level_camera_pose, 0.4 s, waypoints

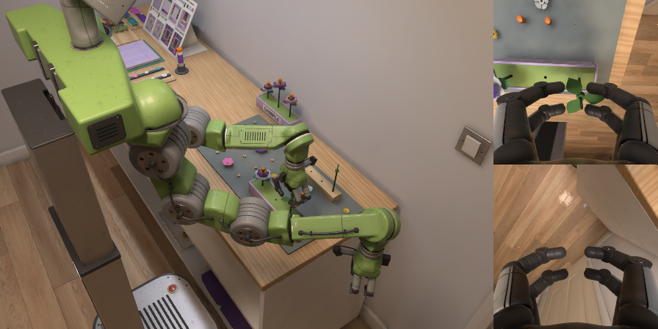R 312 1055 639, 0 100 0, 20 0 98, 24, tips 19 -20 130, 18 20 130, -18 20 131, -18 -20 131. L 145 1047 939, 0 100 0, 57 0 -82, 28, tips 18 21 131, 18 -23 131, -18 -23 131, -18 22 130. Base. Camera 1180, 0 69 72, 100 0 0
R578764410500600500520500598024t500500500i500500500m500500500r500500500 L536762485500600500557500418028t500500500i500500500m500500500r500500500 B500500500

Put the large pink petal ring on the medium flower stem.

R578764410500600500520500598023 L536760485500600500557500418027i500501500m500502500
